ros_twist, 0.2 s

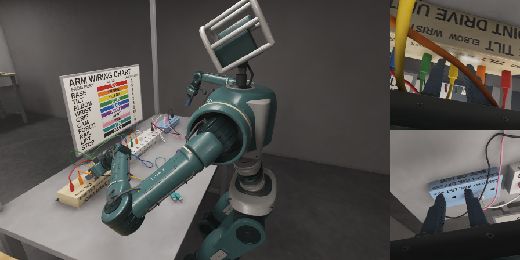R 446 -581 193, 34 0 -94, 0 100 0, 30. L 577 188 70, 76 1 -65, -1 100 0, 30. Base. Camera -63 753 598, 30 -87 -39, -94 -33 3

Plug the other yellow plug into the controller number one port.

right_twist: {linear: {x: 0.000, y: 0.000, z: 0.000}, angular: {x: 0.00, y: 0.00, z: 0.00}}
right_gripper: {position: 0.030}
left_twist: {linear: {x: -0.094, y: -0.005, z: 0.068}, angular: {x: -0.02, y: 0.19, z: 0.01}}
left_gripper: {position: 0.030}
cmd_vel: {linear: {x: 0.000, y: 0.000}, angular: {z: 0.00}}
